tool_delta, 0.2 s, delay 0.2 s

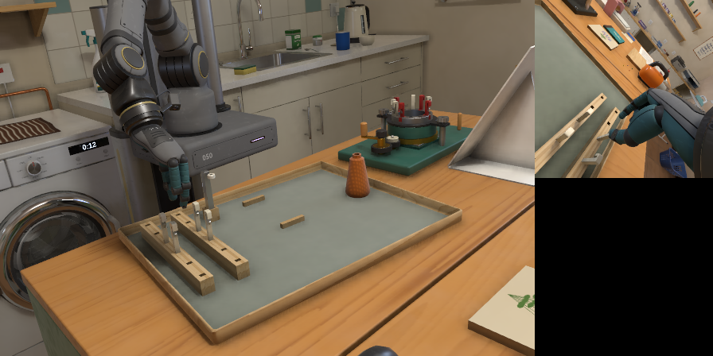R -165 283 682, 0 100 1, 58 1 -81, 13, tips 13 21 104, 13 58 106, 5 37 62. Base. Camera 1264, -3 36 93, 100 9 0

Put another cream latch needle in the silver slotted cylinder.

R485503518499499503501t500500501i500500500m500500499 B500500500
